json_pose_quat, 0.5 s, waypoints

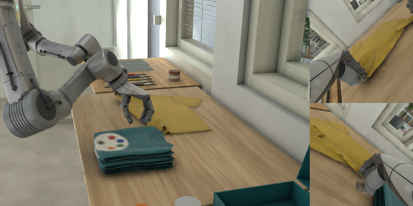R 485 -143 51, -1 0 -100, 100 0 -1, 24, tips 16 32 133, 25 72 135, 6 73 135, -11 74 131. L 491 207 45, 9 -2 -100, -96 26 -9, 0, tips 17 -40 135, 25 -54 136, 8 -54 136, -11 -52 132. Base. Camera 210 -1319 532, 26 91 -33, 96 -27 1
{"right": {"position": [0.485, -0.143, 0.051], "rotation": [0.005, -0.708, -0.707, 0.002], "gripper": 0.024, "thumb": [0.016, 0.032, 0.133], "index": [0.025, 0.072, 0.135], "middle": [0.006, 0.073, 0.135], "ring": [-0.011, 0.074, 0.131]}, "left": {"position": [0.491, 0.207, 0.045], "rotation": [0.030, -0.605, 0.795, -0.035], "gripper": 0.000, "thumb": [0.017, -0.040, 0.135], "index": [0.025, -0.054, 0.136], "middle": [0.008, -0.054, 0.136], "ring": [-0.011, -0.052, 0.132]}, "base": [0.000, 0.000, 0.000]}

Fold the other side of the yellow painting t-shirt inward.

{"right": {"position": [0.526, -0.144, 0.071], "rotation": [0.001, -0.708, -0.707, -0.001], "gripper": 0.030, "thumb": [0.015, 0.027, 0.134], "index": [0.025, 0.074, 0.135]}, "left": {"rotation": [0.026, -0.603, 0.796, -0.032], "thumb": [0.020, -0.065, 0.125], "index": [0.022, -0.041, 0.130], "middle": [0.006, -0.047, 0.132]}}
